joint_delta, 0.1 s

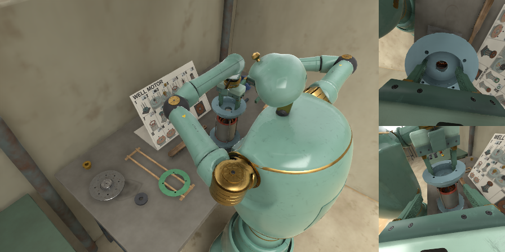R joints 47 95 -47 124 -35 66 -109, 352 -235 257, 1 95 -31, 100 -1 0, 100. L joints 105 -9 -78 89 140 -127 60, 365 -120 249, 0 0 -100, 99 10 0, 69. Torso joints 283. Base. Camera -113 577 952, 51 -49 -70, -70 -71 -1

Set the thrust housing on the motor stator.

R500501499502501499499500 L504500501499504500500513 B500500500
